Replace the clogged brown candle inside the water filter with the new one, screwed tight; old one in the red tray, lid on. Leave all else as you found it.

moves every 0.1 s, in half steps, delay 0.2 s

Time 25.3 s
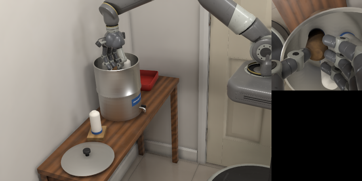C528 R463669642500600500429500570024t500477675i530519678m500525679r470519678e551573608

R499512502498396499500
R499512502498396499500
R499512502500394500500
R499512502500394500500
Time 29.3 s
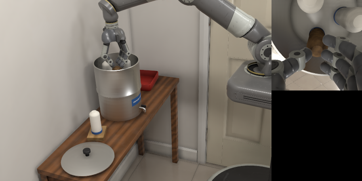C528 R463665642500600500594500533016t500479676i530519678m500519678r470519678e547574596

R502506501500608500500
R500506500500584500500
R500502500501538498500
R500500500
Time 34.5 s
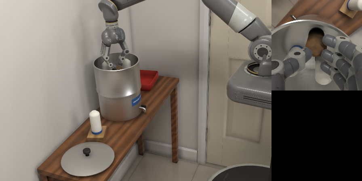C528 R463665642500600500403500475017t500479676i530519678m500519678r470519678e555572616

R501500498501602498500
R500500500501602498500
R500500500502602501500
R502500501502604501500
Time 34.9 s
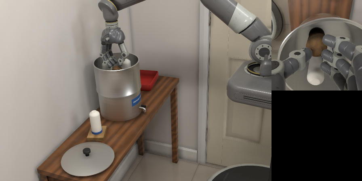C528 R463665642501600500415501552017t500479676i530519678m500519678r470519678e553571611

R502500501500604500500
R500500500500602500500
R500500500500602500500
R500500500500602500500
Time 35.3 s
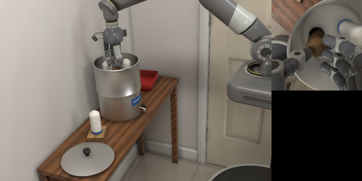C528 R463665642500600500478500598017t500479676i530519678m500519678r470519678e552571606

R500500500500602500500
R500500500501604498500
R500500500501604498500
R500500500502606501500
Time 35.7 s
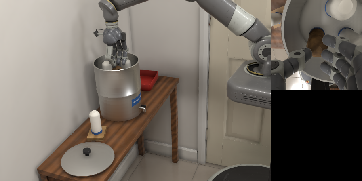C528 R463665642500600499554500584017t500479676i530519678m500519678r470519678e550572601

R500502500502608501500
R500500500500608500500
R500502500501608498500
R500506500501606498500
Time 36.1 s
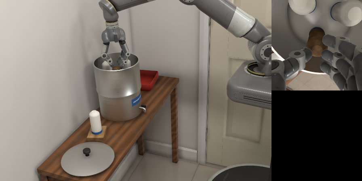C528 R463665642500600500599500517017t500479676i530519678m500519678r470519678e547574595

R500506500500590500500
R500504500500548500500
hold
hold
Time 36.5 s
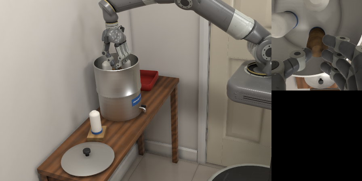C528 R463666642500600500585500448017t500479676i530519678m500519678r470519678e544577590

R502510501
R502520501500500500500t500505500i500496500m500496500r500495500
R500522500i500495500m500495500r500494500
R499522502500492500500t500500499i500495500m500500501r500494500
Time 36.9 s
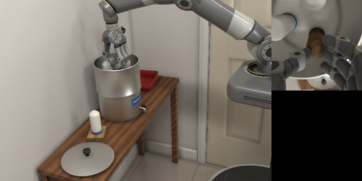C528 R463667641500600500585499447017t500479676i530519678m500520678r470519678e544578589

R499522502500454500500t500500499i500495500r500494500
R499522502500412500500i500495500r500494500
R499520502500392500500i500495500m500499500r500494500
R500518500500390500500t500499501i500495500
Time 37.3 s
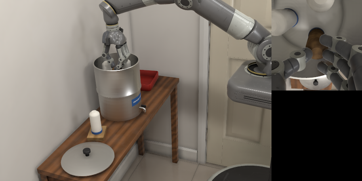C528 R463668641500600500595500468018t500480675i530513678m500522678r470512679e544577591

R500518500500390500500t500503499i500499499m500496499r500499499
R499518502500390500500t500504499i500500499r500499499
R499518502498390499500r500500499
R499518502498390499500
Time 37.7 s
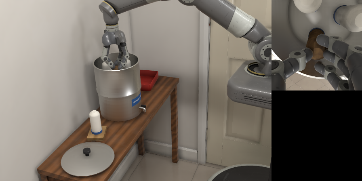C528 R463668641500600500587499549019t500480675i530508678m500523678r470507678e547575596

R499516502497390501500
R499516502497392501500
R499518502498394499500
R499518502500396500500
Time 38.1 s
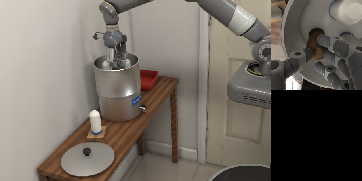C528 R463668641500600500523500597019t500481675i530509677m500523678r470507677e549573602

R497516501500394500500
R497516501498394499500
R497516503498396499500
R497516501498396499500
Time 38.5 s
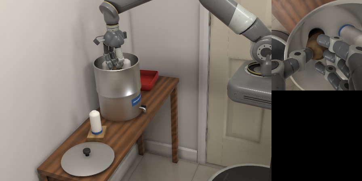C528 R463668641500600501446499584019t500480675i530509677m500523678r470507677e552572607

R497516501498394499500
R497516501498394499500
R497516501500394500500
R498516499500396500500
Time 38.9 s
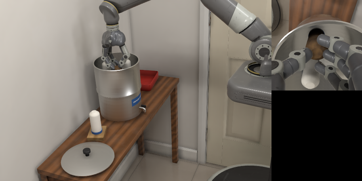C528 R463668642500600500402500520019t500480675i530509677m500522678r470507677e553572613

R498516499500396500500
R498518499501394498500
R498518499499394497500
R498518499498396499500
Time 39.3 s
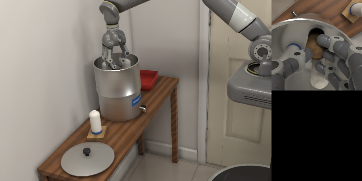C528 R463668642500600500417500444019t500480675i530509677m500522678r470507677e555572617

R498516499498398499500
R498516499500398500500
R498518499500398500500
R498516499501400498500
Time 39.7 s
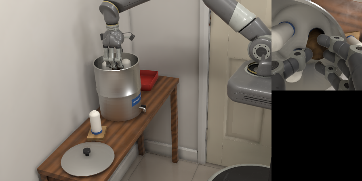C528 R463668642500600500481500402019t500480675i530509677m500523678r470507677e556573622

R498508499501426498500t500502500m500498500
R498496499500466500500t500499500m500499500
R499486497500518500500t500498500i500502500m500501500r500502500
R499482497500570500500t500496500i500504500m500503500r500504500
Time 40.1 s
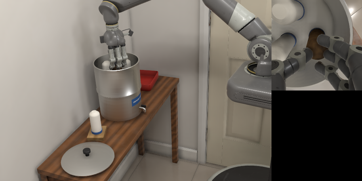C528 R463667642500600500541500409019t500480675i530509677m500523678r470507677e557575625

R500484500500596500500t500493500i500513500m500507500r500513500e500492487
R500492500500600500500t500495501i500513501m500503500r500515501e499494488
R501498503501598498500t500502501i500505501m500494500r500507501
R501500498501600498500m500491500
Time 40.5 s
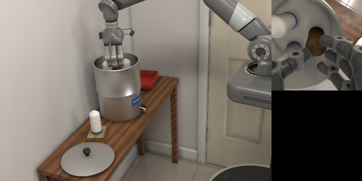C528 R463664642500600500488500401028t500476675i530517677m500527678r470515677e557573623

R500502500500602500500t500504500
R500502500500602500500
R502500501500604500500
R500500500502604501500
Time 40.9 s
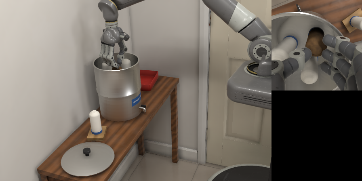C528 R463664642500600500422500438018t500478676i530519678m500519678r470519678e556572619

R500500500500602500500
R500500500500602500500
R500500500500604500500
R501498498500602500500
